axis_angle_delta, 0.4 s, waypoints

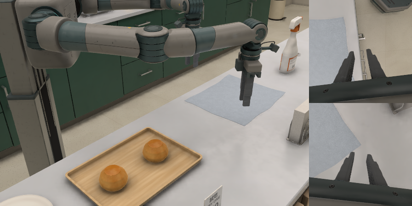R 801 -311 115, -1 0 -100, 3 -100 0, 33. L 636 14 132, 0 1 -100, -74 67 1, 33. Camera 495 -1360 703, -2 87 -49, 100 1 -4

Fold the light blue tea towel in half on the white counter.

right position: 0.8 0.1 -4.9; rotation: 0.34 -0.93 -0.11 0.5; gripper: 2.5
left position: -2.4 -7.6 -4.9; rotation: -0.01 -0.02 1.00 20.5; gripper: 2.5
